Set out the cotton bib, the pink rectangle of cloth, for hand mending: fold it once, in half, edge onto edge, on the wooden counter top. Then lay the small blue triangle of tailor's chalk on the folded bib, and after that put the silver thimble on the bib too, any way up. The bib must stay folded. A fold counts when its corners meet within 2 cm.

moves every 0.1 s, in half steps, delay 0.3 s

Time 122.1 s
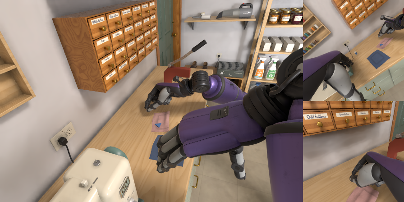C533 R489647450436573474461498592000t527585714i527619718m511579609r482576598l461573589e653659458 L528607330500600500594500465168t526519716i537318718m507317719r478316713l451319680e554605222

R534522491
R521528496
R507526499
R503518499499498497500i503475494
R503508499t502523490i503476494
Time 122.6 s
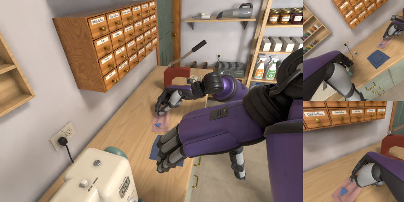C533 R500653447438574473459500591000t527585714i527619718m511579609r482576598l461573589e662664463 L528607330500600500594500465168t526519716i537318718m507317719r478316713l451319680e554605222

Rt502520492i503479495r500500499
Rt501516494i502483496m500500499r500501499l501500499
Rt501509496i502490498m500501498r500501498l501501499
Rt500506497i501492498m500500499
Rt500503499i500497500m500500501r500499500l500500501
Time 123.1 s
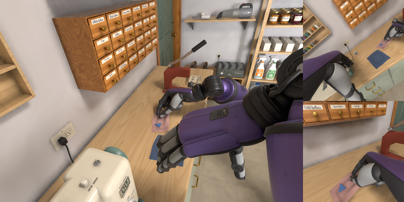C533 R501656447439574472459501591000t527586714i527620719m511579609r482576598l461573589e662665463 L529607330500600500594500465168t526519716i537318718m507317719r478316713l451319680e554605222

R503500499t500501500i499500500r500499501l500499501
Rt500499500i500501500
Rt500497500i500502500
Rt500496500i501504500
Rt500477501i500512500m500498508r500500505l502498506
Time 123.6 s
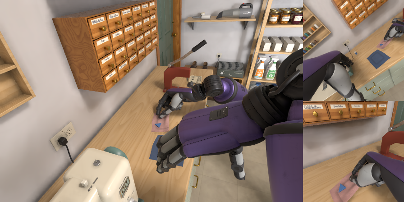C533 R501656447439574472459501591000t527584715i527622719m511579609r483575598l460573589e662665463 L528607330500600500594500465168t526519716i537318718m507317719r478316713l451319680e554605222

Rt500473502i499514500m500499510r500498506l501499506
Rt500472502m500499510r500496512l502497510
Rt500482502i499504501m499499514r500496513l502497511
Ri499490501
Ri500489500
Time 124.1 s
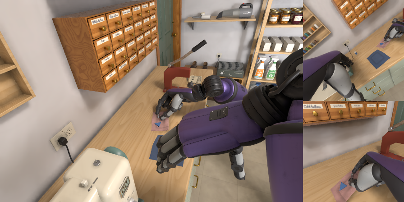C533 R501656447439574472458501591021t527559717i527634719m511578618r483574603l461572594e662666463 L528607330500600500594500465168t526519716i537318718m507317719r478316713l451319680e554605222

Ri500487500m500500501
R501500498t500506499i500497499
Rt500516497i501489498m500500496r500500497l500500497
Rt501526494i502480495m500499494r500500495l501500495
Rt501523494i502479495m500499494r500500495l501501495
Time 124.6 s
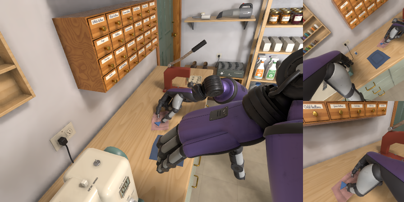C533 R501656447439574472459501591028t527546718i527624720m511576630r483570615l463569604e662666463 L528607330500600500594500465168t526519716i537318718m507317719r478316713l451319680e554605222

Rt501512497i501488498m500500494r500500495l501501496
Rt498473505i497512504m500500504r500500504l500500503
Rt498468505i497514504m500502506r500500504l500498505
Rt499475504m500502506r500500504
Rt500493501i499503501m500501504r500500503l500500502
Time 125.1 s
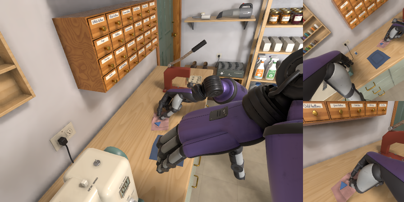C533 R501657447439574472459501591001t527565714i528609717m511575622r483570610l463569599e662666463 L528607330500600500594500465168t526519716i537318718m507317719r478316713l451319680e554605222

hold
Rt500502500i499499500
Rt500503500
Rt500504500
R503490499
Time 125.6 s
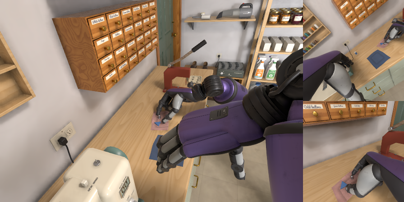C533 R501656447439574472459501591030t526542718i526620720m511576630r483570616l462568604e662665463 L528607330500600500594500465168t526519716i537318718m507317719r478316713l451319680e554605222

R503476499i499499500e484492491
R503460499e477482488
R503446499i500498500e478478486
R510440498
R519432495
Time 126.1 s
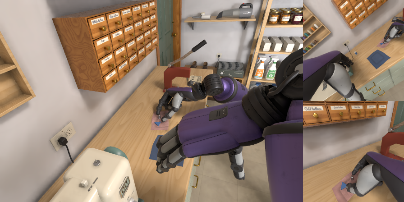C533 R501652447439574471458501591026t527546718i526620720m511576630r483570616l462568604e662663463 L528607330500600500594500465168t526519716i537318718m507317719r478316713l451319680e554605222

R538430492i500499499
R551434491i501499499m499500500
R555442493
R553448492e512482503
R544460493m499500500
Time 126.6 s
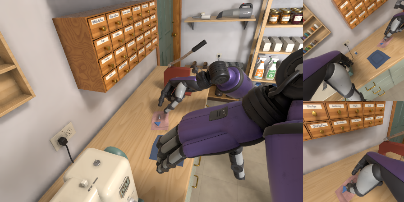C533 R509634446439574472459501591025t527546718i527617719m511576630r483570616l463568604e662655462 L528607330500600500594500465168t526519716i537318718m507317719r478316713l451319680e554605222

R537466494
R521480496
Ri500501500m499500500
hold
Ri501501500
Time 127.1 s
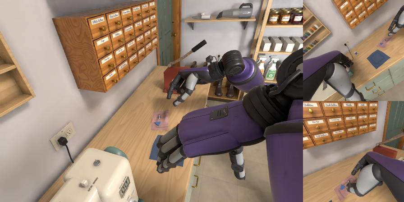C533 R518625445439574472459500591025t527546718i528617719m510576630r483570616l463568604e666651464 L528607330500600500594500465168t526519716i537318718m507317719r478316713l451319680e554605222

Rm499500500
Rm498500500
R503498499i501501500
hold
Ri501501501m498500500
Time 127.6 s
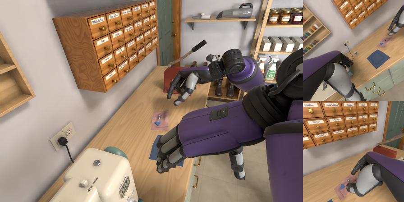C533 R518625445439574472459501591025t527546718i529617719m509577630r483570616l463568604e666650463 L528607330500600500594500465168t526519716i537318718m507317719r478316713l451319680e554605222

hold
Ri501500500
hold
Ri501500500m499500500
Rm498500500
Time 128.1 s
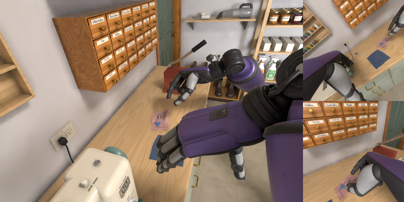C533 R518625445439574472459501591025t527546718i532618720m507577630r483570616l463568604e666650463 L528607330500600500594500465168t526519716i537318718m507317719r478316713l451319680e554605222

hold
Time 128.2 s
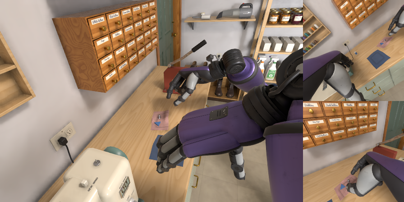C533 R518625445439574472459501591025t527546718i533618720m506577630r483570616l463568604e666650463 L528607330500600500594500465168t526519716i537318718m507317719r478316713l451319680e554605222

hold
hold
Ri500500499m499500500
Ri501500500m498500500
hold
hold
Rm498500500
Ri500500499
hold
hold
Ri499500500
hold
Rr499500500
done
